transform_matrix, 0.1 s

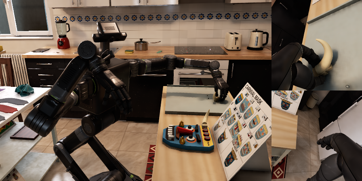R 380 -349 291, 0 0 -100, 100 0 0, 96, tips 15 -12 123, 21 106 124, 4 106 125, -13 107 122, -28 104 102. L 503 572 27, 0 0 -100, -80 60 0, 23, tips 15 -27 125, 24 -66 126, 6 -65 126, -10 -40 66, -21 -39 60. Base. Camera 915 -985 651, -54 77 -34, 82 57 -3
right matrix: 0.002 1.000 0.004 0.380 1.000 -0.002 0.001 -0.349 0.001 0.004 -1.000 0.291; gripper: 0.096; thumb: 0.015 -0.012 0.123; index: 0.021 0.106 0.124; middle: 0.004 0.106 0.125; ring: -0.013 0.107 0.122; little: -0.028 0.104 0.102
left matrix: -0.600 -0.800 -0.001 0.503 -0.800 0.600 0.000 0.572 0.001 0.001 -1.000 0.027; gripper: 0.023; thumb: 0.015 -0.027 0.125; index: 0.024 -0.066 0.126; middle: 0.006 -0.065 0.126; ring: -0.010 -0.040 0.066; little: -0.021 -0.039 0.060
base: 0.000 0.000 0.000

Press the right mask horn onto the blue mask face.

right matrix: 0.002 1.000 0.004 0.380 1.000 -0.002 0.000 -0.349 0.000 0.004 -1.000 0.291
left matrix: -0.600 -0.800 -0.002 0.503 -0.800 0.600 0.000 0.572 0.001 0.001 -1.000 0.031; gripper: 0.009; thumb: 0.016 -0.035 0.123; index: 0.024 -0.064 0.125; middle: 0.006 -0.062 0.124; ring: -0.010 -0.040 0.065; little: -0.021 -0.039 0.059
